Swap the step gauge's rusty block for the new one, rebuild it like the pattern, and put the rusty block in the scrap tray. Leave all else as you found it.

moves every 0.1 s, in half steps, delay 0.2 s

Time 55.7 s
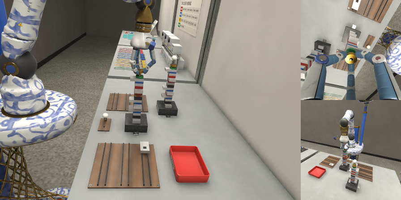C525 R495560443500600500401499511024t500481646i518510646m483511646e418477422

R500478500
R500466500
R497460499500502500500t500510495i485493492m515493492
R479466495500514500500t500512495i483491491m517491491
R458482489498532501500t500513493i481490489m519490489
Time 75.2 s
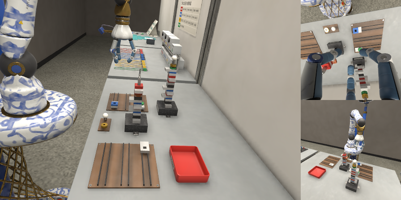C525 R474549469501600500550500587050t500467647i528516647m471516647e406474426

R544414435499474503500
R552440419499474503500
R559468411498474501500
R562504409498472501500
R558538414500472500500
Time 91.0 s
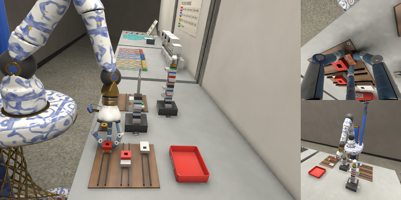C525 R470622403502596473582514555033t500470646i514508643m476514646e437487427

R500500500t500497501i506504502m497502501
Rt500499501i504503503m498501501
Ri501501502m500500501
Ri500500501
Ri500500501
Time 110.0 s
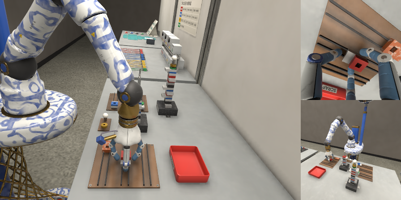C525 R489621380499600499492501600049t500467647i529516647m472517646e443494397

Rt500512500i489494500m510494500
R500500500t500512500i489494500m504498500
Rt500500499i497499499
Rt500503497i492497495m508496496
Rt500506496i488494493m514493494
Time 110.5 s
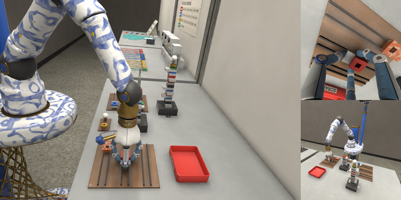C525 R489621379499600499492501600034t500478647i522512648m476514647e442494396

Ri488495494m512494495
R500490500
R500482500m512495495
R500470500i488496495
R501460502m513494495
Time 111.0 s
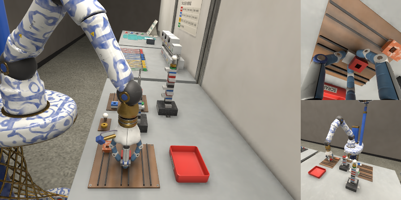C525 R489619379499600499492501600033t500478646i522511646m477513646e442493397

R500434513t500507497i487495494
R502412529m514494494
R504404550
R506406565
R507408571
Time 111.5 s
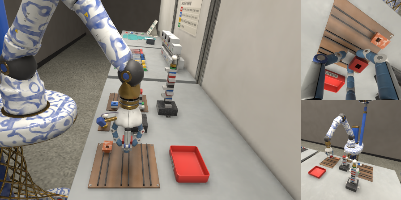C525 R490599387500600499492501600032t500478645i522511646m477512646e432484403

R508408573i486496495
R506410574
R506410574
R509408575503500501500
R510410577
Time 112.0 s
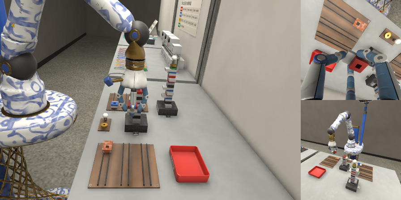C525 R491578404500600499492501600032t500479645i522512646m477512646e420478412

R508414578
R508418582
R509430588
R509446588t500506498m515495495
R508470573
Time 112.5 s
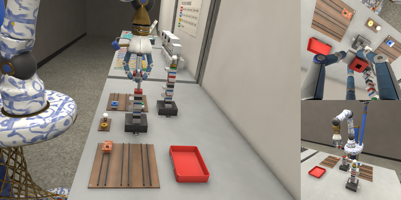C525 R494556425500600500492500600032t500479645i522512646m477512646e415476417

R505490554
R504500528
hold
R500498500
hold
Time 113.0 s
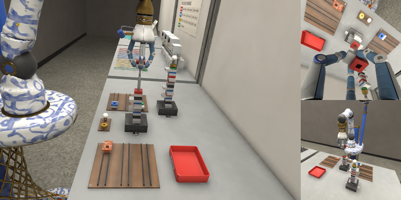C525 R495553437499600500492500600032t500479645i522512646m477513647e417476420

R500500500
R500504500501500497500t500505498i485496494m515494493
R500512500501498493500
R498524501
R498536501
R500540500
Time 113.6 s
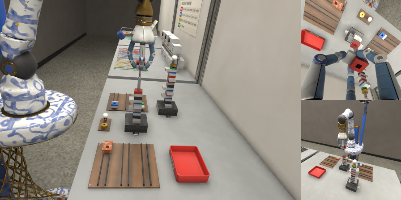C525 R495556437502600500491500600032t500479645i522512646m477513646e416476420

R500536500
R499520498
hold
R500498500
hold
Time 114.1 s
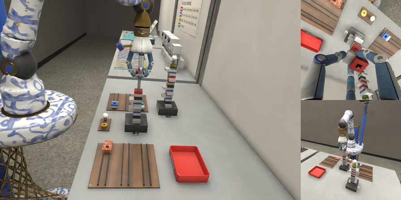C525 R495563437502600500491500600032t500479645i522512646m477513646e417477420

hold
R500502500498500501500m515495494
R500504500
R501510502498500501500
R500514500
R500518500
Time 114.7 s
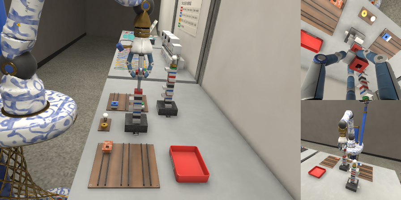C525 R495564437502600499491501600032t500479645i522512646m477513646e418477420

R500520500
R500526500
R500532500t500504499i485497494
R500538500
R500540500
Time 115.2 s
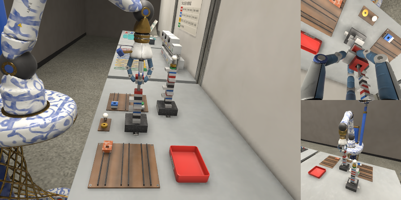C525 R495571437502600499491501600032t500479645i522512646m477513646e421478420

R500532500
R500520500
R500508500
R500502500
hold
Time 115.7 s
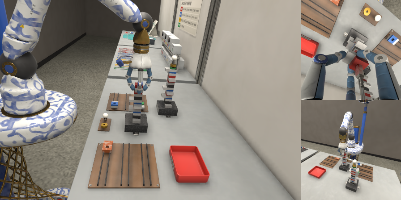C525 R495578437502600499491501600032t500479646i522512646m477513646e423479420

hold
R500500500t500502499i492498497m508498497
Rt500501500i499500500m501500500
R500500500t500499500i501500500m499500500
Rt500498500i501501500m499501500
Rt500497500i501501500m499501500
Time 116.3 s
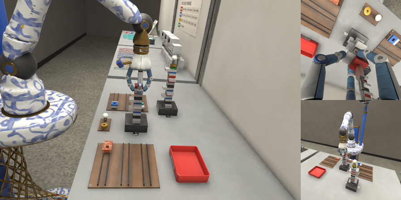C525 R495579437502600499491501600036t500477646i524513647m475514647e423479420

R500496500t500497500i502502500m498502500
R500476500t500492500i506504500m494504500
R500452500500502500500i505504500m495503500
R497424499500508500500t500494500i503502500m498501500
R497402499500514500500
R496390502500518500500
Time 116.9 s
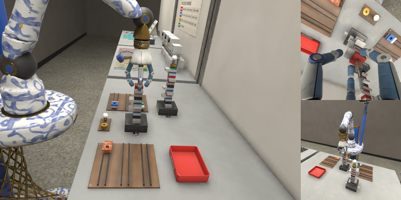C525 R495569437502600499494501600050t500468646i529517647m470517647e420477420

R496390505499522503500
R490390515499524503500
R481396528501528502500
R468412549501530502500
R456434570501530502500
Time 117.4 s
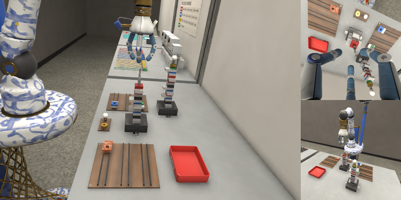C525 R492538442502600499517501599050t500467646i529517647m471517647e413475421

R449468582501528502500
R443502588501526502500
R447538583501524502500
R453562573501526502500
R462582560501526502500
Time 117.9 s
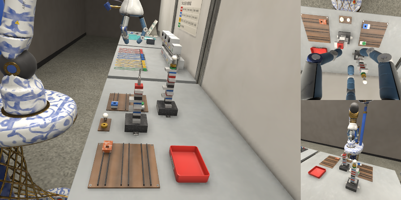C525 R478538463500600498540502591050t500467646i529517647m471517647e407474424

R469594549503524501500
R477602537502524499500
R481606533502522499500
R484606529502522499500
R485608526503522501500
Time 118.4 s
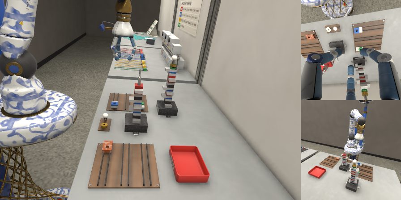C525 R471561473500600498558502581050t500467646i529517647m471517647e410475427

R484608525503522501500
R484608525502522499500
R485608526502522499500
R483608527502520499500
R484604525502520499500
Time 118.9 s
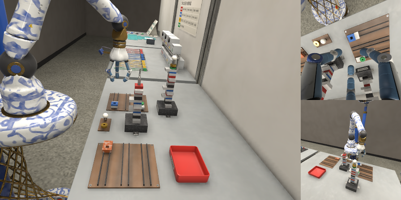C525 R466592481499600498575502566050t500467646i529517647m471517647e421480434

R487596523504518498500
R491578516502512499500
R496556509502508499500
R499528503
hold
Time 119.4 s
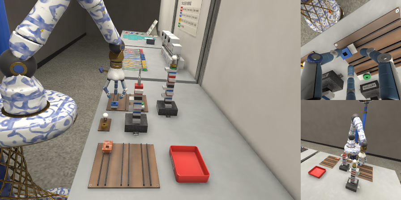C525 R464612485499600499582501557050t500467646i529517647m471517647e431488445

R499500498
hold
R500502500
R500516500
R500530500
